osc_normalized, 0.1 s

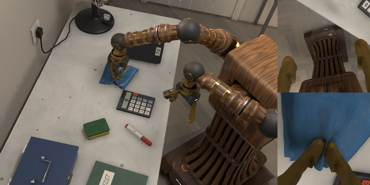R 471 -439 769, 0 0 -100, -62 79 0, 4. L 425 -62 920, 0 0 -100, 0 -100 0, 100. Camera 1096 444 1965, -42 -48 -77, -82 56 10

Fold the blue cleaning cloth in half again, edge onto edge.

[-0.004, -0.004, -0.018, 0.000, 0.000, 0.000, 0.95, 0.000, 0.000, 0.000, 0.000, 0.000, 0.000, -1.00]
